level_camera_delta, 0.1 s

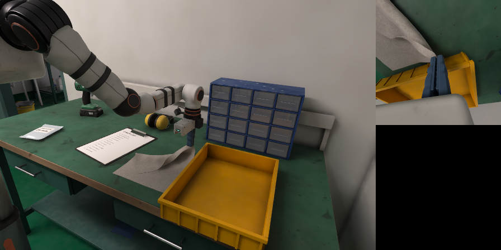R 27 418 795, -1 100 0, 50 1 87, 1. Camera 1329, 1 39 92, 100 -4 0

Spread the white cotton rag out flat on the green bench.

R511513512500516498499
